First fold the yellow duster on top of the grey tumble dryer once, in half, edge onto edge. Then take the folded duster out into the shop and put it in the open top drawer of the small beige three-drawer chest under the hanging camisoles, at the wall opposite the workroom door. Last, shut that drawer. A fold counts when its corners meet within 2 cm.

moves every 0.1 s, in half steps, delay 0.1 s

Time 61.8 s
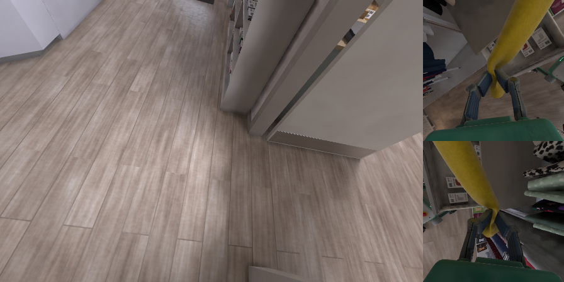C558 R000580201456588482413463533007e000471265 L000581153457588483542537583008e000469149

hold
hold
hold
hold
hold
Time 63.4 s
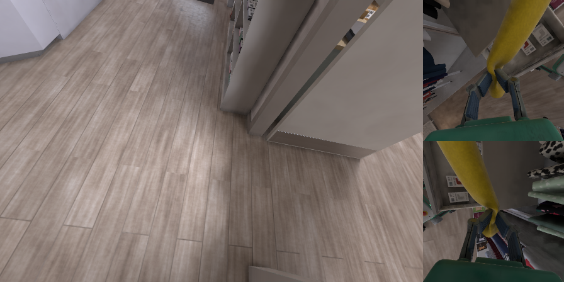C558 R000585199457589485413463531007e000473261 L000585151456589485551538577008e000470148

R505564476510500500500e480540431 L472564470493538496500
R505568476510500498500 L472566470493538496500
R505572476510500498500 L470572470491538496500e435554485
R503576479508498498500e465562447 L468576470491536496500e435562485
R503580479508498498500e447572459 L469582472491536496500e434570489
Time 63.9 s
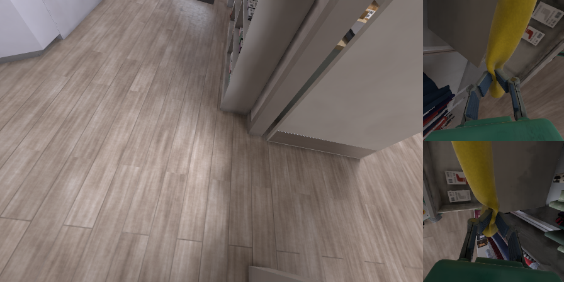C558 R000606192459591493412462527007e000486241 L000606141458590494576539551008e000485143

R502584481508498498500e434584472 L467584475490536494500e438576457
R502588481510496498500e431592477 L466588477492536494500e444586421
R500590484509496496500e439596477 L466590477493534496500e452594411
R501590485507496496500e446596480 L466590479491532498500e458600419
R502590489505496497500e453598482 L470590485491530496500
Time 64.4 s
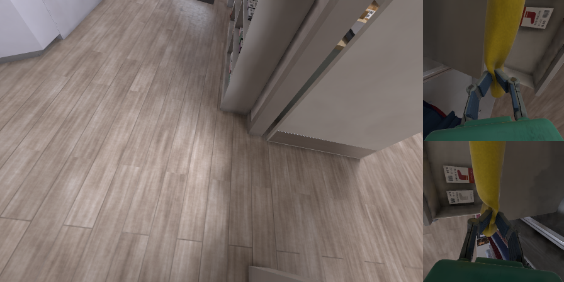C558 R000630187462592500410463522007e000509235 L000630135462592500590537523008e000507127

R496590493505494497500e465594482 L468588487493528496500
R486588493505492497500e465596492 L467588489493526497500
R476584495505490497500e462598505 L467584491493524497500
R469580499505492497500e469592507 L468578495493524497500
R467576502503492497500e480588501 L472574496495520497500
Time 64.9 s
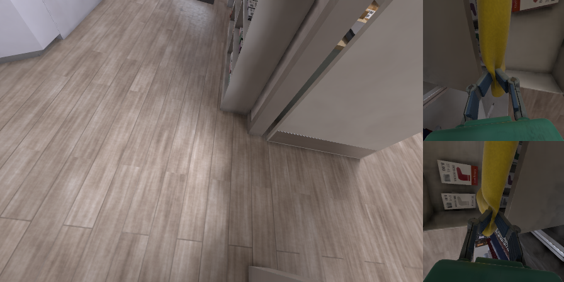C558 R000653185465594503407465515007e000533233 L000653131466594503594534499008e000535113

R471574501503492497500e488580501 L479572497496516499500
R478572501501492498500 L484570500496510499500
R482570504499494496500 L488570501496506499500
R490566502 L492566502
R495560503500500498500 L497560503500502498500
